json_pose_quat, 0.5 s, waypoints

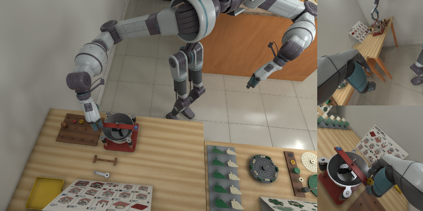R 41 -811 190, -1 0 -100, 92 -40 -1, 26, tips 20 35 153, 34 81 154, 9 81 154. L 414 24 226, -2 -2 -100, 2 100 -2, 23, tips 21 -28 153, 22 -88 154, 9 -54 93. Base. Camera 552 -855 1113, -36 34 -87, 64 77 3
{"right": {"position": [0.041, -0.811, 0.190], "rotation": [0.001, -0.837, -0.547, 0.006], "gripper": 0.026, "thumb": [0.020, 0.035, 0.153], "index": [0.034, 0.081, 0.154], "middle": [0.009, 0.081, 0.154]}, "left": {"position": [0.414, 0.024, 0.226], "rotation": [0.011, -0.010, -1.000, 0.010], "gripper": 0.023, "thumb": [0.021, -0.028, 0.153], "index": [0.022, -0.088, 0.154], "middle": [0.009, -0.054, 0.093]}, "base": [0.000, 0.000, 0.000]}

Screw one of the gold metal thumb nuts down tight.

{"right": {"position": [0.041, -0.812, 0.190], "rotation": [-0.001, -0.843, -0.538, 0.001], "gripper": 0.018, "thumb": [0.022, 0.041, 0.152], "index": [0.034, 0.078, 0.155], "middle": [0.009, 0.078, 0.153]}, "left": {"position": [0.414, 0.023, 0.225], "rotation": [0.012, -0.010, -1.000, 0.009], "index": [0.022, -0.089, 0.154]}}
